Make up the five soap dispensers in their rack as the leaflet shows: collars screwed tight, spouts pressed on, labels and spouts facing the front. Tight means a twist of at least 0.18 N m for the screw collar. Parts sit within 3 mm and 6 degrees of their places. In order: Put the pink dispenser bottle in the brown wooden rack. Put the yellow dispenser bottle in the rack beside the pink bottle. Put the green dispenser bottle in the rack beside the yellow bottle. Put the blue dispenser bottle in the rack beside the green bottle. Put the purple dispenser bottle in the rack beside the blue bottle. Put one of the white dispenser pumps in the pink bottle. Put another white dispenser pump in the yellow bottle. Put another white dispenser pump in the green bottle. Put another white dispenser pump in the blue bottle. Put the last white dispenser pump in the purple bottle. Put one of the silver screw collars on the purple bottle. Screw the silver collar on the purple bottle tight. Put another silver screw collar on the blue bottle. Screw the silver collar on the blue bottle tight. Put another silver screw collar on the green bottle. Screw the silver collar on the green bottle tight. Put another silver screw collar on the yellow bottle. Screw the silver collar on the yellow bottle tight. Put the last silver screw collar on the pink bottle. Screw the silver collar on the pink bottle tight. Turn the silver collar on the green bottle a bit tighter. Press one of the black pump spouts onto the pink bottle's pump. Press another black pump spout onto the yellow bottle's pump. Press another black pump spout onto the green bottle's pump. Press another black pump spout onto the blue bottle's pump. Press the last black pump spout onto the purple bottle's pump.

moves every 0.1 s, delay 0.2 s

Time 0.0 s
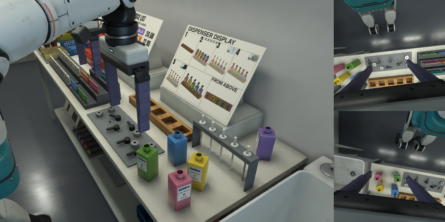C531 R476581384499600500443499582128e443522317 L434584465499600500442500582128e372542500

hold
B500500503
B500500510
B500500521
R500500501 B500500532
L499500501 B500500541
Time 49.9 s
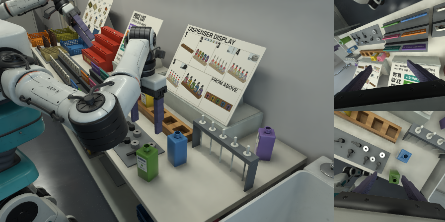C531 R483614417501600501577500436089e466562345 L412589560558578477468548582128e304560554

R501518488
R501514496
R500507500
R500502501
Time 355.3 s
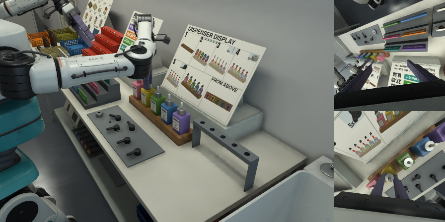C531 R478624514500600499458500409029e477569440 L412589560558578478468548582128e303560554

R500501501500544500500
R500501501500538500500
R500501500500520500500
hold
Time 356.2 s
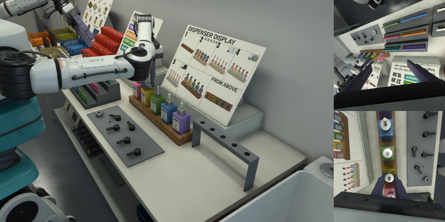C531 R478624514500600500407500464029e476570440 L412589560558578478468548582128e303560554

R500500500500499500500
R500499500500483500500
R500499500500462500500
R500500500500451500500
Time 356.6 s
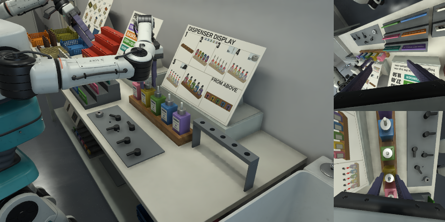C531 R478624514500600499411499454041e476570440 L412589560558578478468548582128e303560554

R500500500500449500500
R500500500500449500500
R500500500500449500500
R500500500501449500500
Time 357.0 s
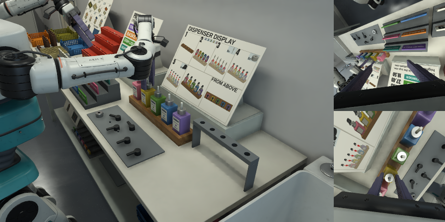C531 R478624514500600499459499409041e477569440 L412589560558578478468548582128e303560554

R500500500501449500500
R500500499500449500500
R500500499500450500500
R501500500500450500500
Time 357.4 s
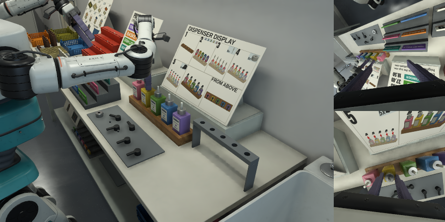C531 R478624513500600500535500407041e477568439 L412589560558578478468548582128e303560554

R501500500500449500500
R500500501500449500500
R500500500501449500500
R500500500501449500500
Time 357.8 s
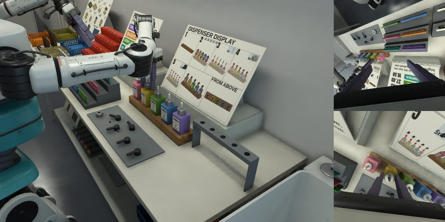C531 R478624513500600500591500459041e477567439 L412589560558578478468548582128e303560554

R501500500500449500500
R500500500500449500500
R500500500500449500500
R501500500500449500500
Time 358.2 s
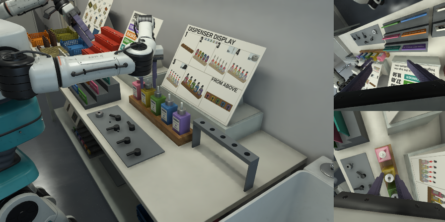C531 R479624513500600501594500535041e477566439 L412589560558578478468548582128e303560554

R500500501500449500500
R500500501500449500500
R500500500500449500500
R500500500500450500500
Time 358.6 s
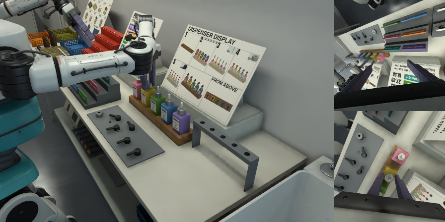C531 R479624514499600501541500591041e477565439 L412589560558578478468548582128e303560554

R500500500500450500500
R500500501500449500500
R500499500501449500500
R500499500501449500500
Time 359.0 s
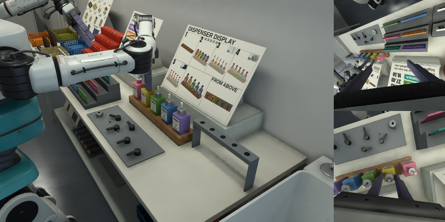C531 R479624514499600500465499594041e477565439 L412589560558578478468548582128e303560554

R500500500500450500500
R499500500500461499500
R499500500500474499500
R500500500500487500500
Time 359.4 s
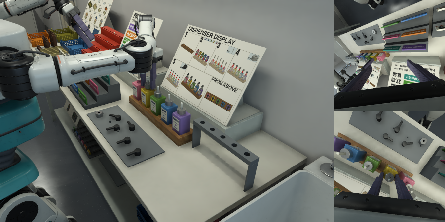C531 R478624514499600500410499544041e477564439 L412589560558578478468548582128e303560554

R500500500500496500500
hold
R500500500500500500460
hold
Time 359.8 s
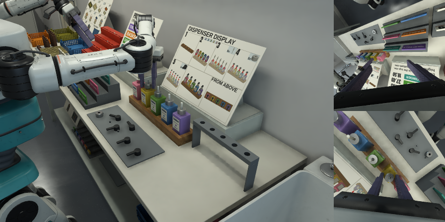C531 R478624515499600500404499527041e477564439 L412589560558578478468548582128e303560554

hold
hold
hold
hold
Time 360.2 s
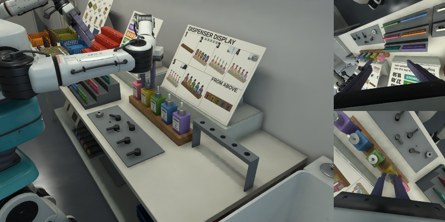C531 R478624515499600500404499527030e477564439 L412589560558578478468548582128e303560554

R500500500500507500500
R500501500500525500500
R500501499500540500500
R500502499500545501500
R500502500499545501500
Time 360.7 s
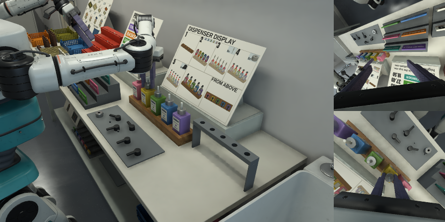C531 R478624514499600500414499551030e477564439 L412589560558578478468548582128e303560554

R500502500499545501500
R500502500500546500500
R500501500500546500500
R500501500500545501500
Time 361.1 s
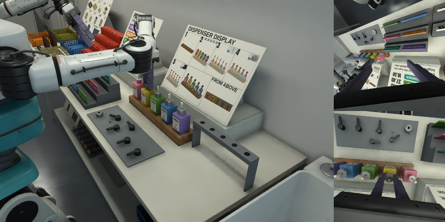C531 R479624514499600500467499594030e477565439 L412589560558578478468548582128e303560554

R500501500500545501500
R500501500500546500500
R500501500500546500500
R500501500500545500500
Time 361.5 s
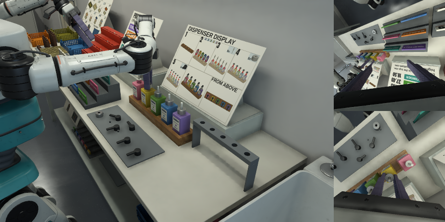C531 R479624514499600501536500593030e477565439 L412589560558578478468548582128e303560554

R500501500500545500500
R500501500500545500500
R500501500500546500500
R500501500500546500500
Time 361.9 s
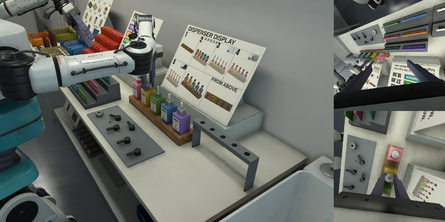C531 R479624513500600501588500548030e477566439 L412589560558578478468548582128e303560554

R500501500500545500500
R500502500500545500500
R499501500500545500500
R499501500500545500500
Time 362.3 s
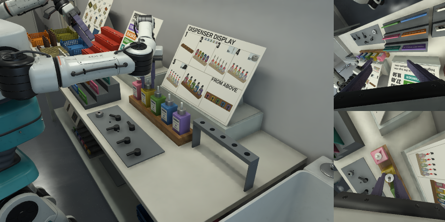C531 R478624513500600501598500480030e477567439 L412589560558578478468548582128e303560554

R500501500500546501500
R500501501500546501500
R500501501500545500500
R500501501500545500500
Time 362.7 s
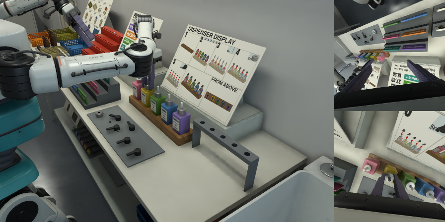C531 R478624513500600500562500422030e477567439 L412589560558578478468548582128e303560554

R500501500500545500500
R500501500500546500500
R500501500500546500500
R500501500500545501500
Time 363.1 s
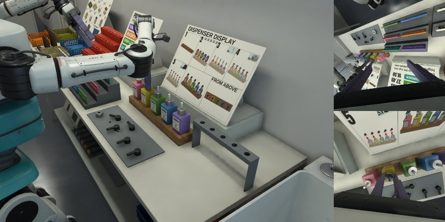C531 R478625513501600500497500400030e477568439 L412589560558578478468548582128e303560554

R500501500500545501500
R500501500500545500500
R500501500500545500500
R500501500500541500500
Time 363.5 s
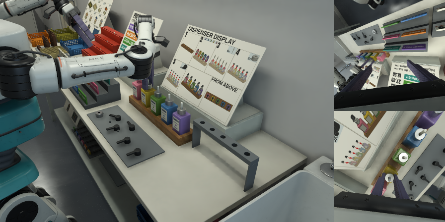C531 R478625514500600500433500425030e477569439 L412589560558578478468548582128e303560554

R500501500499524500500
R500501500499508500500
hold
R500501500
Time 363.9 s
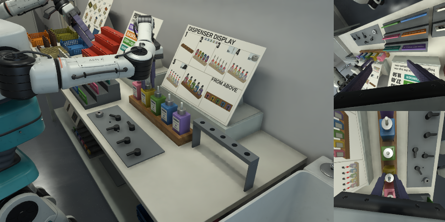C531 R478625514500600499407500464030e477570440 L412589560558578478468548582128e303560554

R500501500500500500514
R500501500500500500511
hold
hold
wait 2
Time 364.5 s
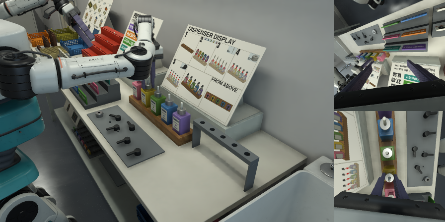C531 R478625514500600499406499465043e476570440 L412589560558578478468548582128e303560554

R500500500500495500500
R500500500500476500500
R500500500500457500500
R500499500500450500500
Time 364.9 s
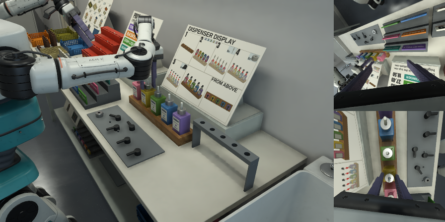C531 R478625514500600499413499450041e477570440 L412589560558578478468548582128e303560554

R500499500501449500500
R500500499501449500500
R500500499500449500500
R500500500500449500500
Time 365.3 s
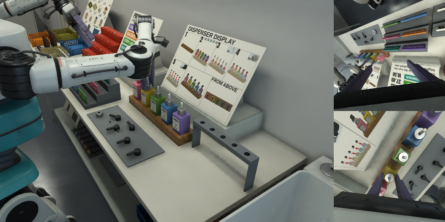C531 R478625514500600500464500407041e477569439 L412589560558578478468548582128e303560554

R500500500500449500500
R500500500500449500500
R500500500500449500500
R500500500500449500500
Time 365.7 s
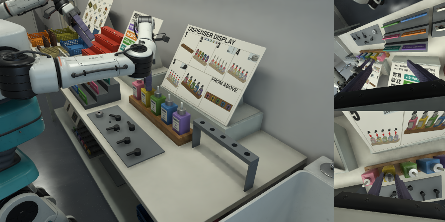C531 R478625513500600500550500413041e477567439 L412589560558578478468548582128e303560554

R501500500501449500500
R501500500501449500500
R500500500500449500500
R500500500500449500500
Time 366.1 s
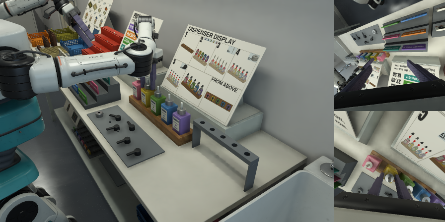C531 R478625513500600501594500465041e477567439 L412589560558578478468548582128e303560554

R500500500500449500500
R500500500500449500500
R500500501500449500500
R500500501500449500500
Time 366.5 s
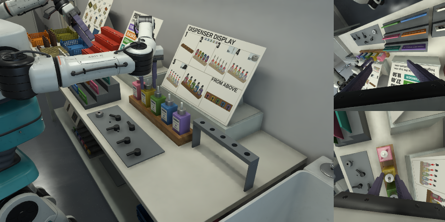C531 R479625513500600501591500542041e477566439 L412589560558578478468548582128e303560554

R500500500500450500500
R500500500500450500500
R501500500501449500500
R500500501501449500500
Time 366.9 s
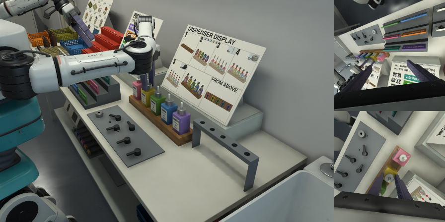C531 R479625514499600501535500594041e477565439 L412589560558578478468548582128e303560554

R500500500500449500500
R500500500500449500500
R500500500500449500500
R500500500500449499500
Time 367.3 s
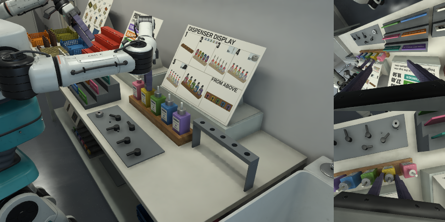C531 R479625514499600501458499591041e477565439 L412589560558578478468548582128e303560554

R499500500500452499500
R500500500500464500500
R500499500500478500500
R500499500500490500500
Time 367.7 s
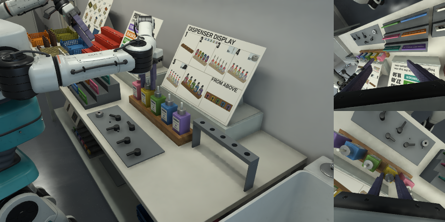C531 R478625514499600500406499535041e477564439 L412589560558578478468548582128e303560554

R500500500
hold
R500501500500501500460
hold
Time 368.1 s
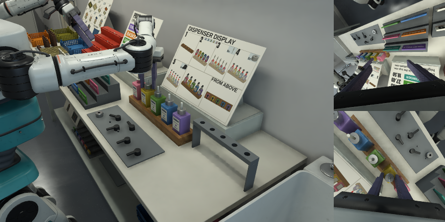C531 R478625514499600500403499526041e477564439 L412589560558578478468548582128e303560554

R500500500
hold
hold
hold
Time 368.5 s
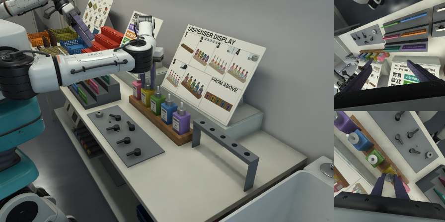C531 R478625514499600500404499527031e477564439 L412589560558578478468548582128e303560554

R500500500500504500500
R500500500500521500500
R500501500500538500500
R500501500500544500500
R500502500500545500500
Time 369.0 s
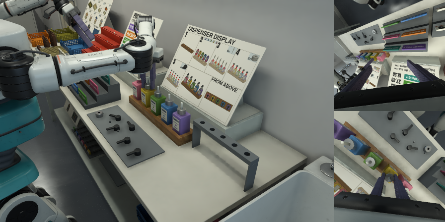C531 R479625514499600500416499555031e477564439 L412589560558578478468548582128e303560554

R500502500500546500500
R500502499500546501500
R500502500500545501500
R500501500500545500500
